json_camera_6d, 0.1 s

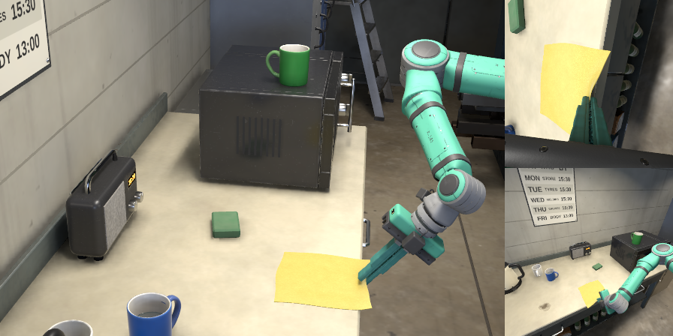R 241 229 1498, -62 67 42, 77 62 15, 2. Camera 852, 2 -91 -42
{"arm": {"position": [0.241, 0.229, 1.498], "rotation": [0.156, -0.416, 0.896, 0.772, 0.617, 0.152], "gripper": 0.002}}

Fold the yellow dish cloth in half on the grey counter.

{"arm": {"position": [0.236, 0.224, 1.497], "rotation": [0.155, -0.415, 0.897, 0.867, 0.492, 0.078], "gripper": 0.000}}
